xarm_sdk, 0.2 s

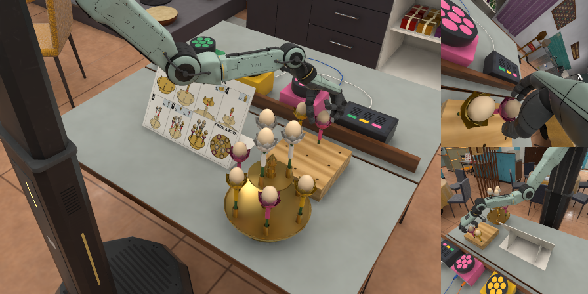R 689 -379 180, -13 -28 -95, 91 -42 0, 66, tips 19 14 149, 31 98 150, 8 98 150, -13 49 79. Base. Camera -371 -978 1060, 52 54 -66, 72 -69 0
arm.set_servo_cartesian([689.2, -379.1, 179.5, -179.9, 18.1, 65.3])
arm.set_gripper_position(484)
arm.move_thumb(19.0, 13.6, 148.8)
arm.move_index(30.9, 98.1, 150.1)
arm.move_middle(8.1, 98.5, 149.7)
arm.move_ring(-13.5, 49.0, 79.3)
base.move(0.0, 0.0, 0.0)

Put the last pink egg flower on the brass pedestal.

arm.set_servo_cartesian([689.3, -380.6, 171.4, -180.1, 18.0, 65.2])
arm.set_gripper_position(485)
arm.move_thumb(19.2, 13.3, 148.8)
arm.move_middle(8.0, 98.5, 149.6)
arm.move_ring(-13.5, 48.9, 79.4)
